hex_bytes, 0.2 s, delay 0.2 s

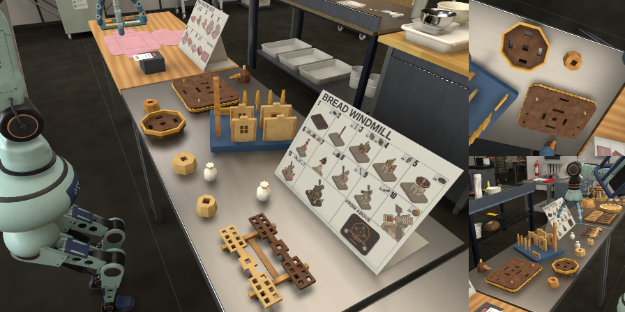R -360 297 1078, 0 100 0, -24 0 97, 142, tips 0 -82 147, 71 41 147, -71 41 147. Base. Camera 690, 0 61 79, 100 0 0

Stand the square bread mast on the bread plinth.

800800800800800800000800800800800800800800800800A1698D801
